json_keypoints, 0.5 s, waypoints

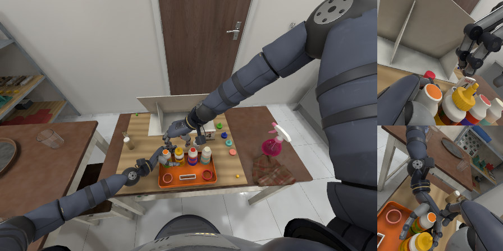R 443 10 192, 0 0 -100, 14 99 0, 58, tips 15 10 124, 24 83 125, 6 83 125, -10 40 66, -21 39 60. L 446 22 87, 1 -93 -36, -100 -1 0, 67, tips 15 -3 124, 21 -85 125, 4 -85 125, -12 -86 122, -27 -88 109. Base. Camera 127 -7 701, 63 -6 -77, -9 -100 0
{"right": {"points": [443.4, 10.0, 312.2, 437.7, -28.5, 192.2, 448.6, 48.6, 192.2], "thumb": [14.8, 10.1, 124.0], "index": [24.0, 82.8, 125.3], "middle": [6.4, 83.2, 125.3], "ring": [-9.6, 40.0, 66.3], "little": [-21.4, 39.3, 59.9]}, "left": {"points": [445.1, 134.0, 130.1, 402.7, 21.6, 87.1, 489.7, 22.5, 86.9], "thumb": [15.3, -3.0, 124.3], "index": [21.0, -84.7, 125.0], "middle": [3.6, -85.3, 125.0], "ring": [-12.2, -85.9, 121.6], "little": [-27.3, -87.8, 109.1]}, "base": [0.0, 0.0, 0.000]}

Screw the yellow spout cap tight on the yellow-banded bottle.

{"right": {"points": [442.4, 9.4, 260.6, 436.7, -29.3, 140.6, 447.6, 48.1, 140.6], "thumb": [14.8, 9.8, 124.1], "index": [23.7, 83.8, 125.2], "middle": [6.3, 83.8, 125.2], "ring": [-10.4, 40.1, 66.2], "little": [-21.2, 39.4, 60.0]}, "left": {"points": [444.9, 134.1, 129.9, 402.2, 21.7, 86.9, 489.9, 22.6, 86.8], "thumb": [15.3, -2.8, 124.2], "index": [21.0, -84.9, 125.0], "middle": [3.7, -85.5, 125.1], "ring": [-12.2, -86.1, 121.6], "little": [-27.5, -87.7, 109.1]}, "base": [-0.2, 0.0, 0.000]}
